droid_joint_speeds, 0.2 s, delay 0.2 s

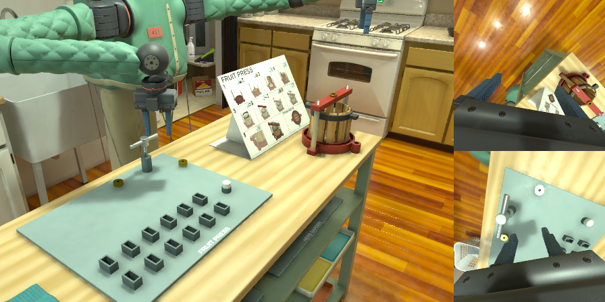R joints 89 79 -92 124 -92 87 -79, 597 -434 166, 0 0 -100, 82 58 0, 50. L joints 97 61 -82 90 93 -104 60, 809 490 364, 0 0 -100, 51 -86 0, 110. Torso joints 698. Base. Camera 1396 -1097 615, -57 69 -45, 77 63 0

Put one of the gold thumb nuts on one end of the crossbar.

[-0.23, 0.39, -0.07, -0.07, -0.13, -0.29, -0.71, 0.55, 0.00, -0.01, 0.00, -0.01, 0.00, 0.00, 0.00, 0.00, 0.000, 0.000, 0.000, 0.00]
